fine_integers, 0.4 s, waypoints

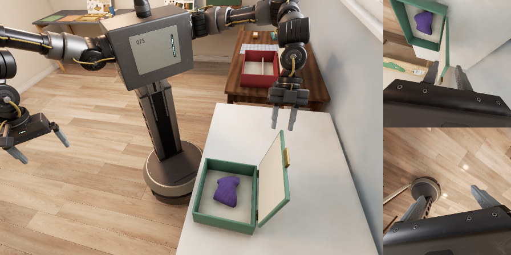R 382 -504 1128, 0 0 -100, 0 -100 0, 110. L 690 189 1108, 42 -40 -81, 66 75 -3, 40. Base. Camera 970 -265 1581, -65 30 -70, 49 87 -8
38229,-50422,112847,31408,-2,6,11000,69001,18918,110815,8921,23946,-3287,4011,0,0,0

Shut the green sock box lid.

38246,-50471,112815,31416,-2,2,11000,66473,13585,108277,11006,22807,-2549,5610,8,2,-5
